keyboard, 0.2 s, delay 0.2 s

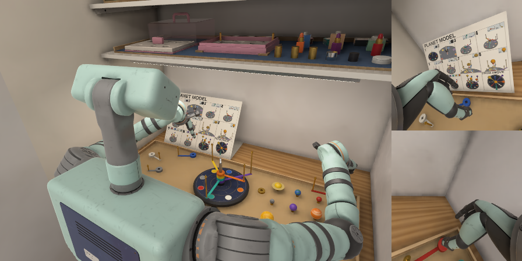R 513 618 738, 4 94 35, 99 -8 11, 33, tips 13 8 104, 13 70 105, 5 37 62. L -45 551 1001, 35 93 4, 13 -1 -99, 34, tips 13 -8 105, 13 -71 106, 5 -37 62. Base. Camera 737, -3 48 88, 100 6 0

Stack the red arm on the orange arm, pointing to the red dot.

R> d3 f14 s1 e1 j1 x1 L> a4 f14 w17 q8
